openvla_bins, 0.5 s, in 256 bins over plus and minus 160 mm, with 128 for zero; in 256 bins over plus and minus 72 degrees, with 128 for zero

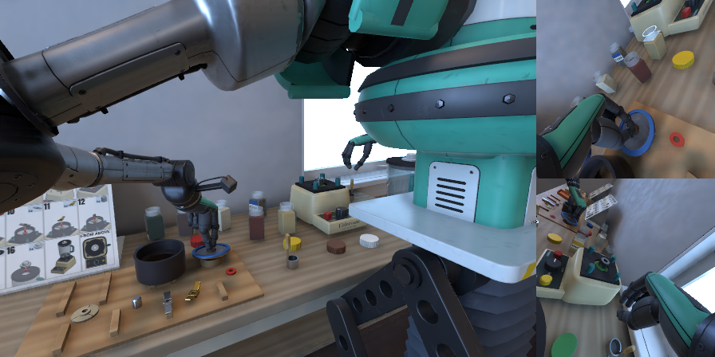R 311 -46 958, -23 94 25, -97 -24 0, 10, tips 15 35 124, 21 59 125, 4 60 125, -12 60 122, -27 62 109. L -142 154 631, 3 97 24, -13 24 -96, 0, tips 18 -39 124, 24 -53 126, 7 -45 63, -10 -43 56, -22 -41 51. Base. Camera 343, -3 -97 -24

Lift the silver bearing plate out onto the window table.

128 128 128 128 128 128 26 128 128 128 128 128 128 128 128 128 128 128 128 128 128 128 128 130 128 128 128 128 0 128 128 128 128 127 128 128 128 128 128 128 128 128 128 128 128 128 128
